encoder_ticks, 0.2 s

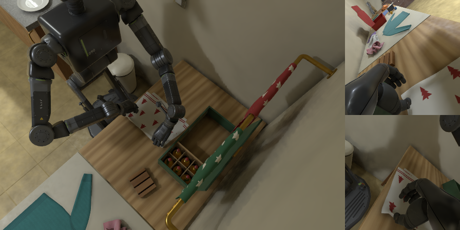R joints 40 44 -80 118 59 -48 -21, 265 -51 830, 0 0 -100, 3 100 0, 36, tips 15 21 125, 21 72 125, 4 72 126, -12 73 122, -27 75 110. L joints 48 4 -51 54 69 -67 -60, 506 -43 832, 0 0 -100, -3 100 0, 36, tips 14 -21 124, 21 -72 125, 4 -72 125, -12 -73 122, -28 -75 109. Torso joints 381. Base. Camera 778 -359 2052, -23 35 -91, 74 67 7
2505,2549,1134,3386,2717,1502,1813,36,15,21,125,21,72,125,4,72,126,-12,73,122,-27,75,110,2600,2092,1472,2660,2834,1290,1365,36,14,-21,124,21,-72,125,4,-72,125,-12,-73,122,-28,-75,109,381,0,0,2048

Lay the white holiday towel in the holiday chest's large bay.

2501,2565,1164,3424,2679,1481,1901,38,15,21,125,21,73,125,4,74,126,-12,74,122,-27,76,109,2571,2160,1481,2794,2803,1282,1482,40,15,-18,124,21,-75,125,4,-75,125,-12,-76,122,-28,-78,109,381,0,0,2048
